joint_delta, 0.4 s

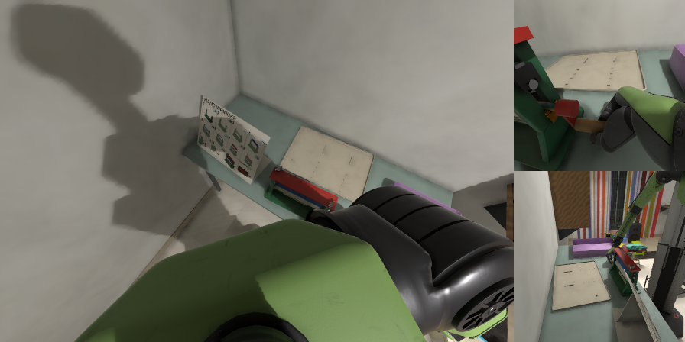R joints -39 33 58 27 96, 152 -423 30, 41 50 -76, 66 -74 -12, 2, tips 16 35 123, 16 58 125, 7 45 62, -10 43 56. Torso joints 896. Base. Camera 109 -20 870, 42 -13 -90, -29 -96 0

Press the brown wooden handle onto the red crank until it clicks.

R499501503498501503t500498500i500503500m500499501r500499500
